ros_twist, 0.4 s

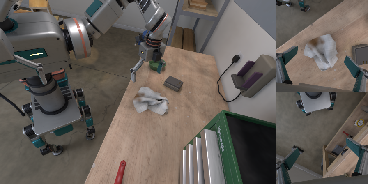R 419 5 1107, 0 0 -100, 0 100 0, 144. L 465 501 1023, 0 0 -100, 0 100 0, 144. Camera 858 160 1459, -54 41 -73, 51 85 11

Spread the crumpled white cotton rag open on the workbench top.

right_twist: {linear: {x: 0.017, y: 0.063, z: -0.028}, angular: {x: 0.16, y: 0.12, z: -0.24}}
right_gripper: {position: 0.121}
left_twist: {linear: {x: 0.039, y: 0.013, z: -0.015}, angular: {x: 0.06, y: -0.03, z: -0.35}}
left_gripper: {position: 0.110}
